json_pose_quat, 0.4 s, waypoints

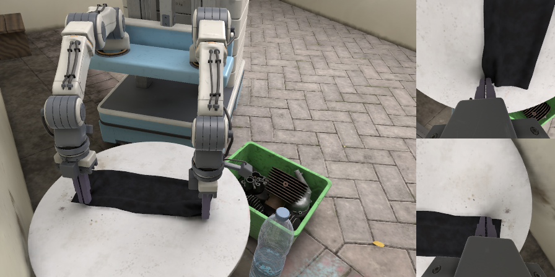R 875 7 345, 8 0 -100, 7 -100 0, 2. L 843 307 340, 0 0 -100, -97 -25 0, 2. Camera 1322 392 960, -77 -14 -62, -21 98 4
{"right": {"position": [0.875, 0.007, 0.345], "rotation": [0.001, -0.998, -0.037, -0.042], "gripper": 0.002}, "left": {"position": [0.843, 0.307, 0.340], "rotation": [0.001, -0.791, 0.611, 0.000], "gripper": 0.002}}

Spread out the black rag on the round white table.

{"right": {"position": [0.830, 0.007, 0.394], "rotation": [0.001, -0.998, -0.037, -0.041], "gripper": 0.001}, "left": {"position": [0.795, 0.309, 0.393], "rotation": [-0.002, -0.794, 0.608, 0.002], "gripper": 0.000}}
